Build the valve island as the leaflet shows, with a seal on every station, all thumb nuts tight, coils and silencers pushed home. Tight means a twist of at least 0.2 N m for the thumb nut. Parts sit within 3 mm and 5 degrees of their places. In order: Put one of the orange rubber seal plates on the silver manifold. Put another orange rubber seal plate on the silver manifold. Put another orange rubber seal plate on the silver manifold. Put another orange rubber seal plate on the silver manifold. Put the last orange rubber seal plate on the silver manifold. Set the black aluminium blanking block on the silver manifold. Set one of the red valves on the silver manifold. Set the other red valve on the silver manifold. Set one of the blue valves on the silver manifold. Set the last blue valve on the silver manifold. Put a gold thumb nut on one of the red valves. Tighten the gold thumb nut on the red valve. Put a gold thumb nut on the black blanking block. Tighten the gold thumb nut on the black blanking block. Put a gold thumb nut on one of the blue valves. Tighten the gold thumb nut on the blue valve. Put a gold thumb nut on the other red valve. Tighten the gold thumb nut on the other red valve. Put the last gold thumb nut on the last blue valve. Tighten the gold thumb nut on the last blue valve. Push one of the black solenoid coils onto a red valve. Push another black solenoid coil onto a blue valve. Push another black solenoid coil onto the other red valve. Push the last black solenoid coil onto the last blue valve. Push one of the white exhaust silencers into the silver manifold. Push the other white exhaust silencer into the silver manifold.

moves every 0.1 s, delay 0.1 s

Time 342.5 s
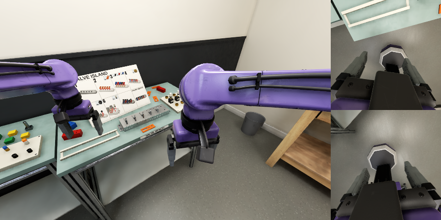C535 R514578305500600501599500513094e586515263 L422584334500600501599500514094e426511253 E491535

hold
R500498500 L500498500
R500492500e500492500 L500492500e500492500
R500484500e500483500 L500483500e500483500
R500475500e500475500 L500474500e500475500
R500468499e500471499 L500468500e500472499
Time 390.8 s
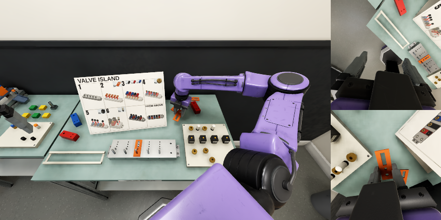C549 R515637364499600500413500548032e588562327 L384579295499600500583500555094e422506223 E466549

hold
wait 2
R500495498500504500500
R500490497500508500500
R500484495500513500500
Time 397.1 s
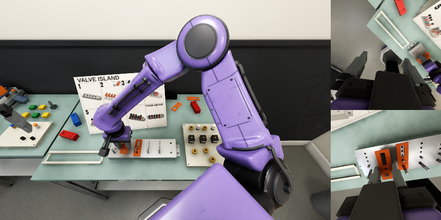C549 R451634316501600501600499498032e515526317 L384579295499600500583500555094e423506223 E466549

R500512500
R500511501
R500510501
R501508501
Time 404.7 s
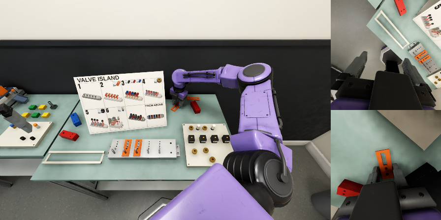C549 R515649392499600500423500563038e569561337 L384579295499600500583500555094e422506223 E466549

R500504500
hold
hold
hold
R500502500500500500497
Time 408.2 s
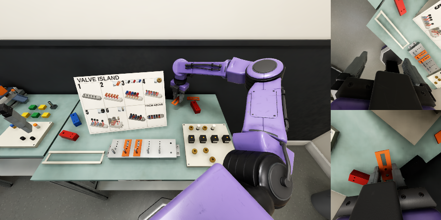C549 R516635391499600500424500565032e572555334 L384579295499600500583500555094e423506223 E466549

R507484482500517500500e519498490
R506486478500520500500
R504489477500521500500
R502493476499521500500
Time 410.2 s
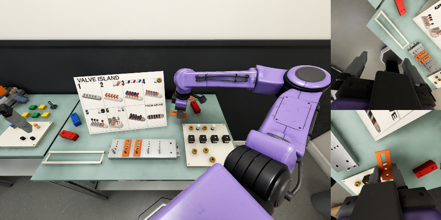C549 R514626355499600501528499596032e591554322 L384579295499600500583500555094e422506223 E466549

R483500472500522500500
R481500471499521500500
R478501471499521500500
R476501471499521500500
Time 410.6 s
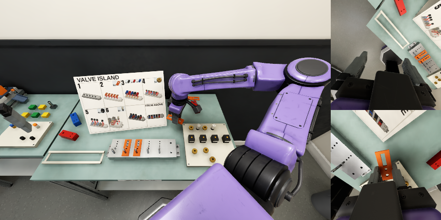C549 R508625345500600501553499585032e587547323 L384578295499600500583500555094e422506223 E466549

R474500472500521500500e472474507
R472500472500521500500
R471501472500521501500
R470502473500522501500
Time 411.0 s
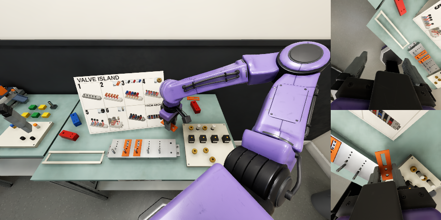C549 R500626336501600501571499570032e576538325 L384579295499600500583500555094e422506223 E466549

R470502473500522501500e462478503
R470502474500521501500
R471502476499521501500
R472502477499521501500
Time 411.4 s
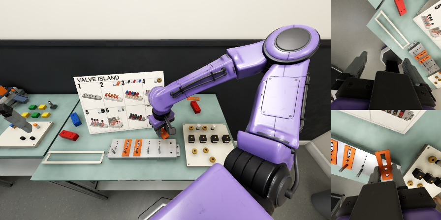C549 R491626328501600501586499551032e564530326 L384578295499600500583500555094e423506223 E466549

R473502478499521501500
R475502480500521501500e464485496
R477502482500522500500
R480502484500522500500
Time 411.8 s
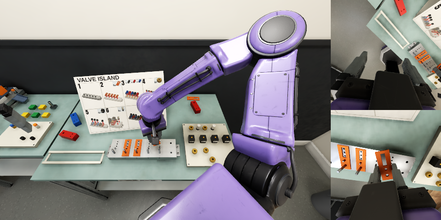C549 R483627321501600501596499529032e551525324 L384579295499600500583500555094e423506223 E466549

R483503485500521501500
R487504488500519501500e480493494
R491505491500517501500
R494505494500513500500
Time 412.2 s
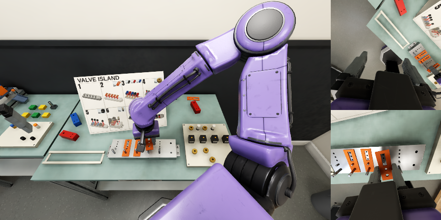C549 R479629317501600501600499509032e545522322 L384579295499600500583500555094e423506223 E466549

R496506497500510500500
hold
hold
hold
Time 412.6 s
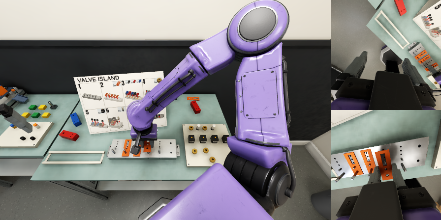C549 R477630316501600501600499498032e541521321 L384579295499600500583500555094e423506223 E466549

hold
R501501499
R500502499
R500504499
R500504499
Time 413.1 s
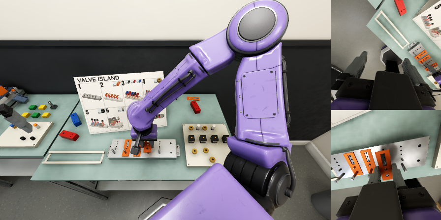C549 R477631316501600501600499498032e540522321 L384579295499600500583500555094e422506223 E466549

R500505500
R500505500
R500506500
R500508500
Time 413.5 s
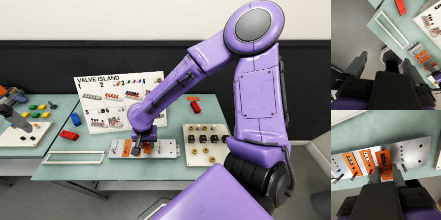C549 R477633316501600501600499498032e539522322 L384579295499600500583500555094e422506223 E466549

R500510500
R500511500
R500511500
R500511500
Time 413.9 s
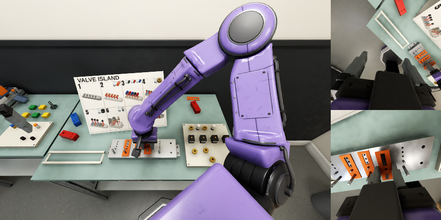C549 R477636316501600501600499498032e537523322 L384579295499600500583500555094e423506223 E466549

R500509500e497506504
R500508500
R500507500
R500507500
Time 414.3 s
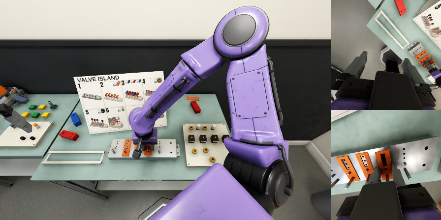C549 R477638316501600501600499498032e535524323 L384578295499600500583500555094e423506223 E466549

R501507500
R501507500
R501505500
R501504499
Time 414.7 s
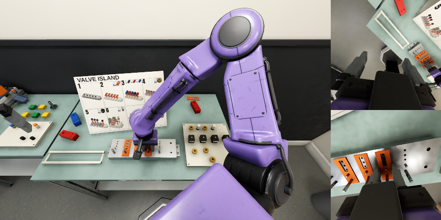C549 R477641316501600501600499498032e534525324 L384578295499600500583500555094e423506223 E466549

hold
R500502499500500500509
hold
hold
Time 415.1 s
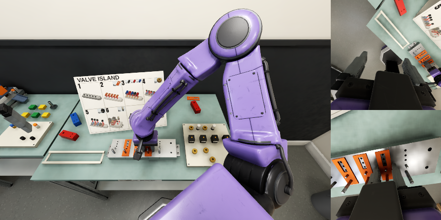C549 R477641316501600501600499498032e534525324 L384578295499600500583500555094e423506223 E466549

hold
hold
R499500500
hold
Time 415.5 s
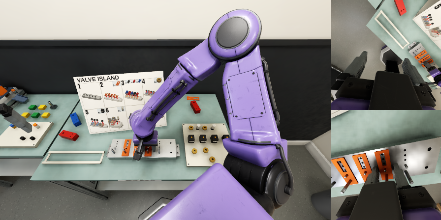C549 R477641316501600501600499498041e533525324 L384578295499600500583500555094e422506223 E466549

hold
hold
hold
R500489500
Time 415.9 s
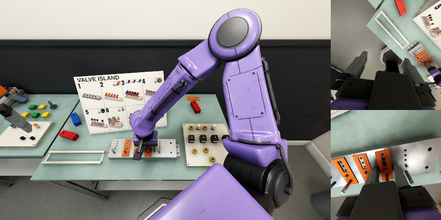C549 R477641316501600501600499498041e533525324 L384578295499600500583500555094e422506223 E466549

R500478500
R500467500500501500500
R502463500500503500500e525488492
R507468504500508500500
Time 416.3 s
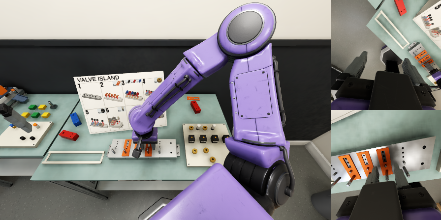C549 R478633316501600501600499497041e539522321 L384578295499600500583500555094e423506223 E466549

R515477510499514500504
R526486519499518500500
R536490526500520500500e541496493
R546492534500521500500
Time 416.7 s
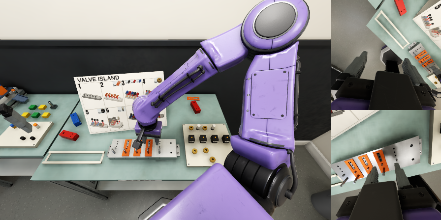C549 R485627321500600501598500480045e550519319 L384579295500600500583500555094e423506223 E466549

R553494539500521499500e554504491
R556496542500521499500
R555498543500520499503e550509488
R552498543500520499500
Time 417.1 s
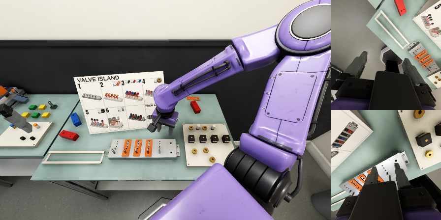C549 R502625333500600500591500458048e567521316 L384579295499600500583500555094e422506223 E466549

R547499543500520499497e534508489
R541499543501521499500
R536500543501522499497e515505496
R533501545501523499500
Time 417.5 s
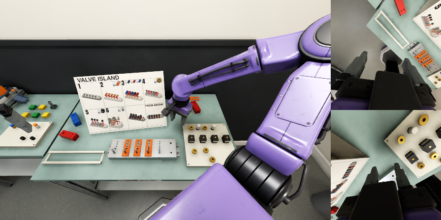C549 R516624346500600500579500438044e577524313 L384579295499600500583500555094e422506223 E466549

R532502547500523499500e505507504
R532504550500523499500
R531505552500522499500e500510510
R531506553501522499500
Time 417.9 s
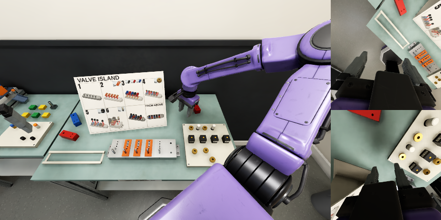C549 R526625362500600499560499420044e578526314 L384579295499600500583500555094e422506223 E466549

R530507553501522499500e496513515
R529507554501522499500
R527508554501523500500
R524508552501523500500e489517521
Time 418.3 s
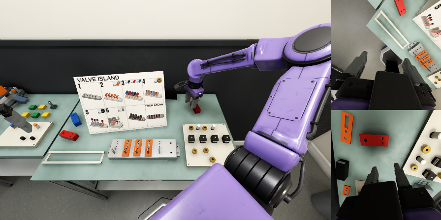C549 R535628378501600499539499408044e576530320 L384579295499600500583500555094e422506223 E466549

R521509549501523500500
R518508545501522500500
R515508542501522500500
R512509538501522499500
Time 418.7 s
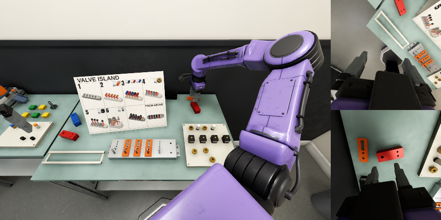C549 R542631393500600499514499401044e571536326 L384579295499600500583500555094e422506223 E466549

R509509533501521499500
R505509528501517500500
R502509524501512500500
R500509521
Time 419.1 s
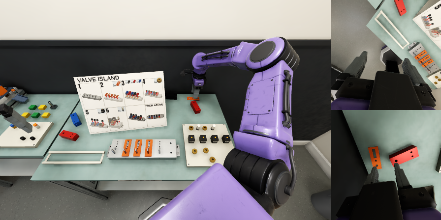C549 R544634402501600499494499400044e565541332 L384579295499600500583500555094e423506223 E466549

R499509518
R499510515
R499510512
R500512509e497514506
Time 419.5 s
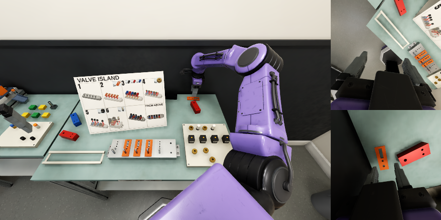C549 R544637408501600499492499400044e562546335 L384579295499600500583500555094e423506223 E466549

R500512507
R501515504
R500516502
R501517501
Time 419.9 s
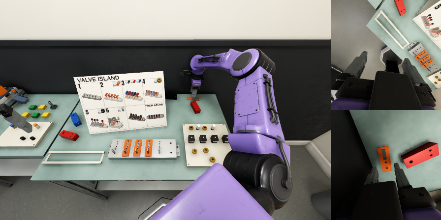C549 R544641409501600499492499400044e561550337 L384579295499600500583500555094e422506223 E466549

R500516500
R500513500
R500510500
hold
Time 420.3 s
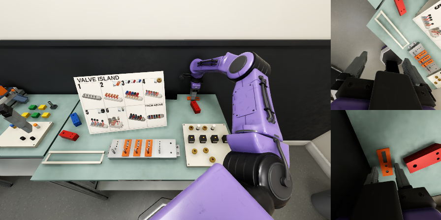C549 R544646409501600499492499400044e560552338 L384579295499600500583500555094e422506223 E466549

hold
hold
hold
R499501499500500500503
R499502499500500500497
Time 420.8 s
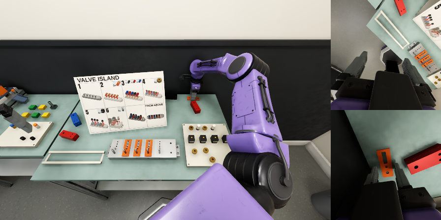C549 R544646410501600499492499400046e560553338 L384579295499600500583500555094e422506223 E466549

R498504499500501500497
R498505499
R499506499500501500497
R499505499
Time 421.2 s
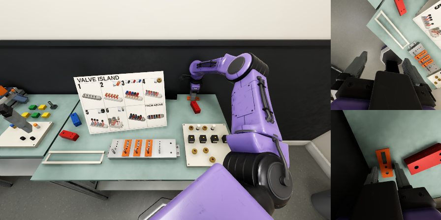C549 R544648409501600499491499400043e559553338 L384579295499600500583500555094e422506223 E466549

R500505499500500500497
R500504499
R500504500
R500503500
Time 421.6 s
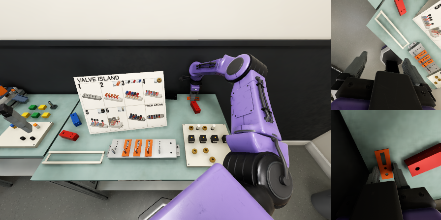C549 R543649409501600499491499400038e559554338 L384579295499600500583500555094e422506223 E466549

hold
hold
hold
R500502500500500500497
hold
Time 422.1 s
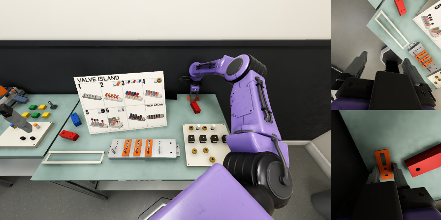C549 R543650409501600499491500400038e559554339 L384579295499600500583500555094e422506223 E466549

hold
R500502500500500500497
hold
R500502500500500500497
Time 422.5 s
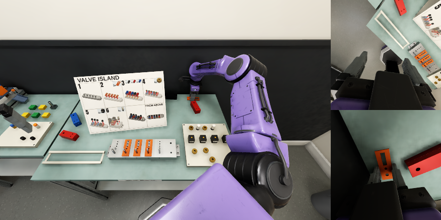C549 R543650409501600500491500400032e559554339 L384579295499600500583500555094e422506223 E466549

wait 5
R500501500
R500499499
R500496499
R500493499
R500490500
R500488500
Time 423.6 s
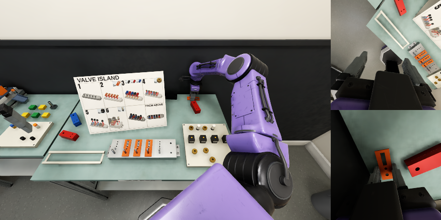C549 R543648409501600500491500400032e559553338 L384579295499600500583500555094e422506223 E466549

R501487500
R501485499
R501482499
R500480497
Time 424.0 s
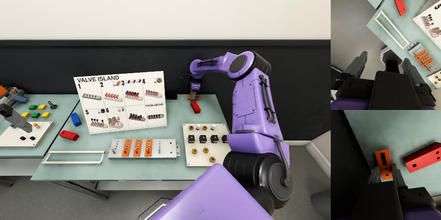C549 R544644409501600500491500400032e560550337 L384579295499600500583500555094e422506223 E466549

R499478497e507489494
R499476493499497500500
R499474489499494500500
R498473483499492500500
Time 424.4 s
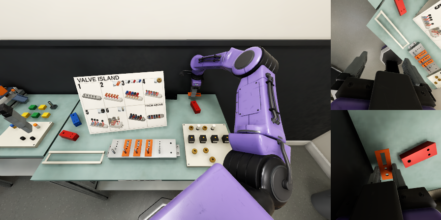C549 R543637408500600500492500400032e563545334 L384579295499600500583500555094e423506223 E466549

R497474476500491500500
R495477471500490500500
R494482468500488499500
R491488466499485499500e518483482
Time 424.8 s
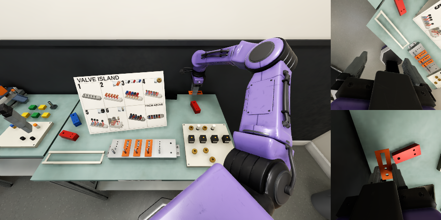C549 R543630402500600500501500400032e567539330 L384579295499600500583500555094e422506223 E466549

R489493465499483499500
R485496463499481500500
R483497462499480500500
R480497460499480500500
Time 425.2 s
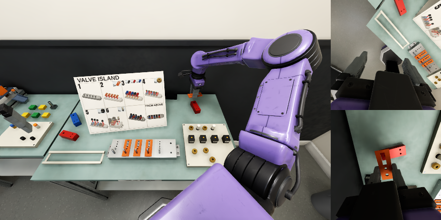C549 R539627389501600500521500402032e573533323 L384579295499600500583500555094e422506223 E466549

R477497458499480500500e509489486
R474497457500480500500
R473498456500480500500
R472498456500480500500e504491490
